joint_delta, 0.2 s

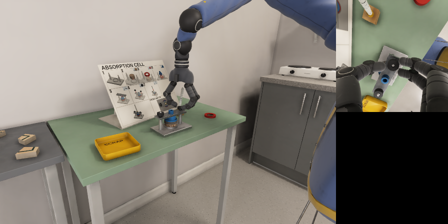R joints 125 20 -122 113 -60 22 -10, 682 -29 88, 0 0 -100, -98 -18 0, 29, tips 0 -27 158, 15 25 161, -15 25 160. Torso joints 546. Base. Camera 169 646 359, 62 -71 -33, -75 -66 1

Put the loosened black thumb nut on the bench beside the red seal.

R484509522499476492744501t500500500i500501500m500500500 B500500500
